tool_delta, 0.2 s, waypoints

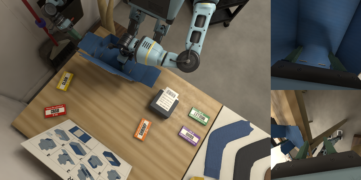R -325 980 633, 61 71 -35, -61 71 35, 49. L -14 951 456, 0 100 0, 49 0 87, 88. Base. Camera 1766, 4 96 28, 100 -4 0

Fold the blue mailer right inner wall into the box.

R500503531500500499500 L500500507501500499501 B500500500
